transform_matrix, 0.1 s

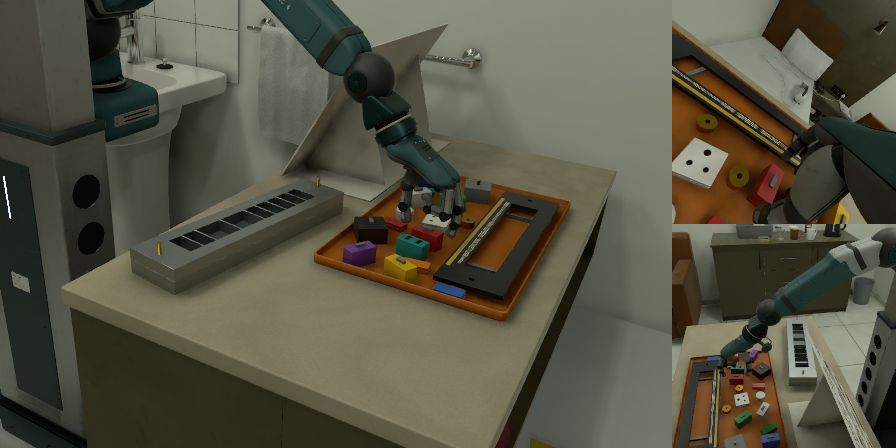R 45 -713 46, 5 -1 -100, -12 -99 0, 41, tips 15 8 124, 16 85 125, 6 44 74. Base. Camera -858 -1008 475, 81 41 -43, 48 -88 6
matrix: 0.991 -0.120 0.055 0.045 -0.119 -0.993 -0.006 -0.713 0.055 0.000 -0.998 0.046; gripper: 0.041; thumb: 0.015 0.008 0.124; index: 0.016 0.085 0.125; middle: 0.006 0.044 0.074
base: 0.000 0.000 0.000

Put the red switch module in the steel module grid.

matrix: 0.991 -0.119 0.056 0.044 -0.119 -0.993 -0.006 -0.712 0.056 0.000 -0.998 0.035; thumb: 0.015 0.009 0.124
